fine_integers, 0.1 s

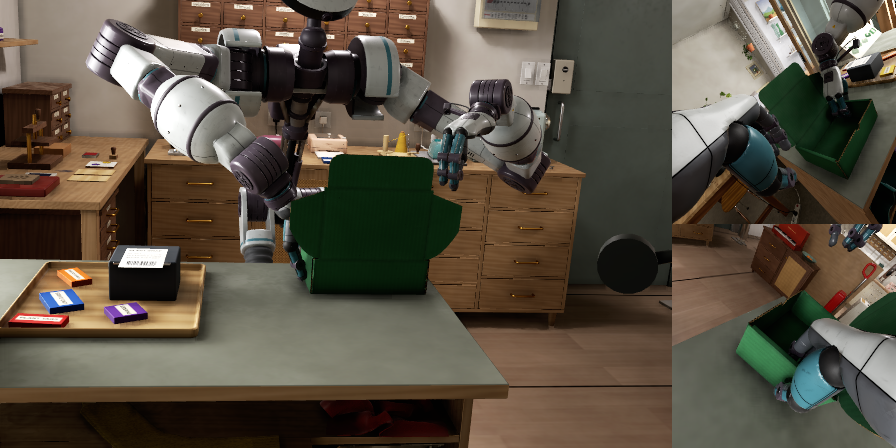R 747 -141 891, 0 0 -100, -13 99 0, 4, tips 23 47 152, 30 74 153, 6 69 154. L 674 185 1066, 26 -23 -94, -70 62 -34, 30, tips 21 -33 153, 30 -83 155, 6 -84 154. Base. Camera 2173 -510 1361, -93 27 -24, 27 96 6
74692,-14069,89103,1982,-31348,-19,430,2259,4714,15190,2993,7447,15325,624,6920,15405,67441,18548,106554,-12163,26976,-4760,3003,2133,-3295,15318,3033,-8317,15461,596,-8360,15420,0,0,0

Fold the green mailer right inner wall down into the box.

74687,-14069,89103,1984,-31340,-5,540,2273,4696,15155,3023,7509,15305,639,6993,15376,67445,18526,106549,-12164,26977,-4760,2974,2144,-3271,15321,3030,-8322,15459,599,-8365,15417,9,-3,-1
